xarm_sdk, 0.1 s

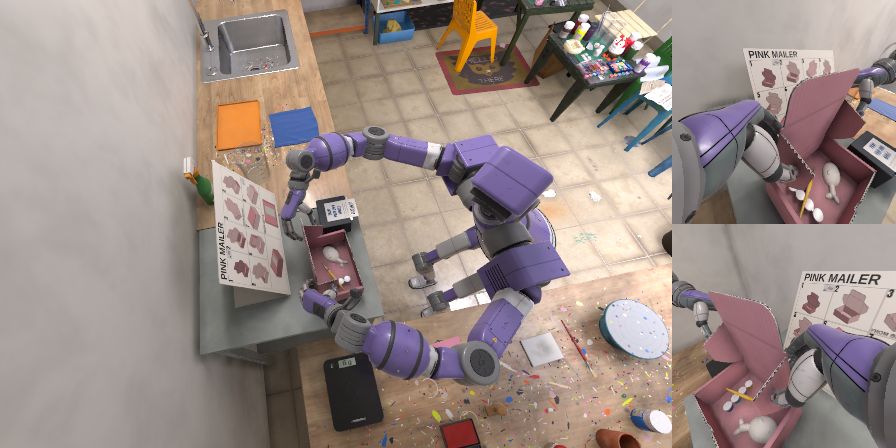R 640 -119 170, -28 58 -76, 90 43 0, 43, tips 14 17 124, 21 75 125, 4 76 125, -12 76 122. L 635 63 171, -24 -60 -76, -93 38 0, 44, tips 14 -17 124, 21 -76 125, 4 -76 125, -13 -76 122. Base. Camera 633 324 1065, -9 -44 -89, -97 25 -3
right.set_servo_cartesian([640.0, -119.2, 170.2, -179.7, -40.2, 115.5])
right.set_gripper_position(385)
right.move_thumb(13.6, 17.0, 124.1)
right.move_index(20.7, 75.4, 125.0)
right.move_middle(4.2, 75.6, 125.2)
right.move_ring(-12.1, 75.9, 121.8)
left.set_servo_cartesian([634.8, 63.2, 171.5, -179.8, -40.2, -112.4])
left.set_gripper_position(386)
left.move_thumb(13.7, -17.0, 124.4)
left.move_index(21.0, -75.6, 125.3)
left.move_middle(3.6, -75.6, 125.3)
left.move_ring(-12.5, -76.2, 121.7)
base.move(0.0, 0.0, 0.0)

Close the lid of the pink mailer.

right.set_servo_cartesian([640.0, -118.8, 170.4, -179.7, -40.3, 115.5])
right.set_gripper_position(380)
right.move_thumb(15.8, 18.1, 125.0)
right.move_index(21.1, 75.1, 125.0)
right.move_middle(4.3, 75.9, 125.2)
left.set_servo_cartesian([634.7, 63.0, 171.5, -179.8, -40.2, -112.3])
left.set_gripper_position(377)
left.move_thumb(15.0, -17.7, 124.5)
left.move_index(21.0, -75.8, 125.3)
base.move(0.0, -0.1, 0.0)
